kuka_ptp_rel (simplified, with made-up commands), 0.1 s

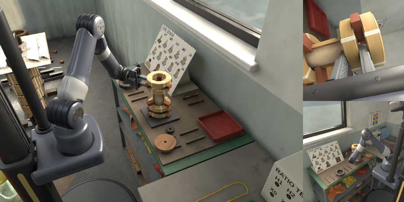R joints -47 53 96 -80 96 59, 476 126 203, 57 -82 0, 1 0 100, 24. Torso joints 531. Base. Camera 119 -799 881, 28 73 -62, 92 -39 -4

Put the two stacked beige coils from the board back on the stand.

PTP_REL {A1 -0.02, A2 0.84, A3 -0.20, A4 0.09, A5 -0.10, A6 0.64}
GRIP(10.9)
